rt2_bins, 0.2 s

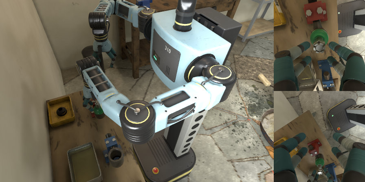R 309 -238 226, 0 1 -100, -87 50 1, 56, tips 19 -36 131, 19 36 131, -19 37 131, -19 -36 131. L 415 -41 155, 0 0 -100, -98 21 0, 38, tips 19 27 132, 19 -27 131, -19 -26 131, -19 26 131. Base. Camera 457 494 778, -28 -63 -72, -91 41 0

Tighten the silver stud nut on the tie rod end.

0 128 128 128 128 128 128 127 128 128 128 128 128 128 128 128 128 128 128 128 123 127 128 128 129 200 168 128 128 128 128 128 128 128 128 128 128 128 128 128 128 128
